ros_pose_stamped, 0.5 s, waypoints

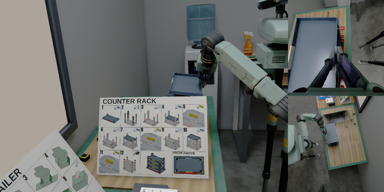R 494 91 251, 16 -52 -84, -98 -3 -17, 3. Base. Camera 509 1315 627, 20 -92 -33, -98 -19 -7
pose: {position: {x: 0.4936, y: 0.0914, z: 0.2513}, orientation: {x: 0.672, y: -0.684, z: 0.252, w: 0.129}}
gripper: {position: 0.0029}
base: {forward: 0.0000, left: 0.0000, turn_left: 0.000}

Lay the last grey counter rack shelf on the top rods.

pose: {position: {x: 0.4939, y: 0.0964, z: 0.2424}, orientation: {x: 0.675, y: -0.683, z: 0.241, w: 0.137}}
gripper: {position: 0.0000}
base: {forward: -0.0002, left: 0.0001, turn_left: 0.000}
